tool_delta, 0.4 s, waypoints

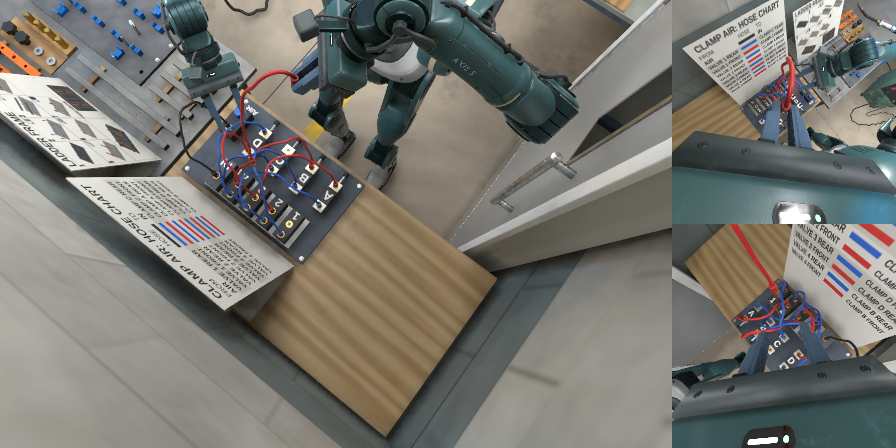R -229 873 408, 23 79 -57, -93 0 -37, 44. L -53 597 338, -61 79 -2, -4 0 100, 12. Base. Camera 1208, 0 98 19, 100 0 0

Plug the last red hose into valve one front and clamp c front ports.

L500500500500500500488 B500500500
